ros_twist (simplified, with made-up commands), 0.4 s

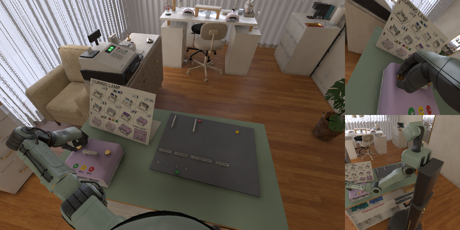R 648 373 109, 3 -2 -100, 71 -70 3, 16, tips 19 38 148, 31 73 150, 8 73 150, -13 51 67. Base. Camera 109 -13 816, 69 -11 -72, -16 -99 0

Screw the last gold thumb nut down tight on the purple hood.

twist: {linear: {x: 0.002, y: 0.002, z: 0.000}, angular: {x: 0.01, y: -0.01, z: -0.18}}
gripper: {position: 0.001}
thumb: {thumb_x: 0.000, thumb_y: 0.000, thumb_z: 0.000}
index: {index_x: 0.000, index_y: 0.000, index_z: 0.000}
middle: {middle_x: 0.000, middle_y: 0.000, middle_z: 0.000}
ring: {ring_x: 0.000, ring_y: 0.000, ring_z: 0.000}
cmd_vel: {linear: {x: 0.000, y: 0.000}, angular: {z: 0.000}}
